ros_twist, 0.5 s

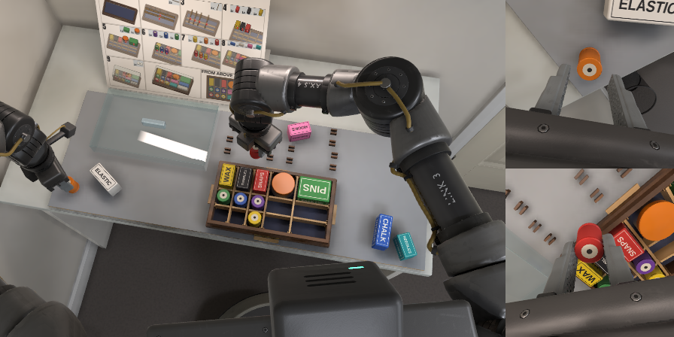R 534 29 115, 0 0 -100, -68 -73 0, 30. L 507 489 80, 0 0 -100, -86 -51 0, 44. Base. Camera 103 57 1113, 35 -2 -93, -8 -100 -1

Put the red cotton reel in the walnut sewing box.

right_twist: {linear: {x: -0.140, y: 0.099, z: -0.001}, angular: {x: 0.00, y: 0.00, z: 0.53}}
right_gripper: {position: 0.026}
left_twist: {linear: {x: 0.000, y: 0.000, z: 0.000}, angular: {x: 0.00, y: 0.00, z: 0.00}}
left_gripper: {position: 0.044}
cmd_vel: {linear: {x: 0.000, y: 0.000}, angular: {z: 0.000}}
